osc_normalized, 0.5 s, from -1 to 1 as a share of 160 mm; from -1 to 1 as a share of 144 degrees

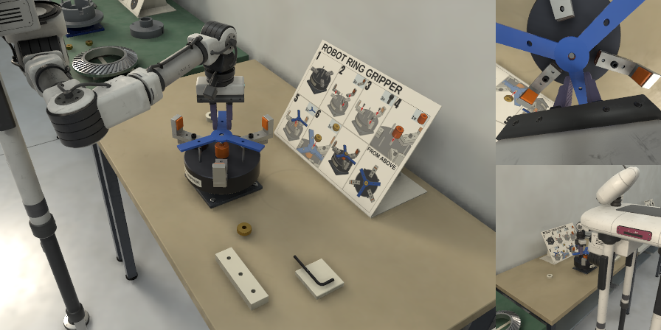R 575 -263 151, 0 -1 -100, -86 51 -1, 23. Base. Camera 102 -1162 796, 41 68 -61, 86 -52 1

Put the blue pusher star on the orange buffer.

[0.000, -0.004, -0.114, 0.000, 0.000, 0.000, 0.99, 0.000, 0.000, 0.000]
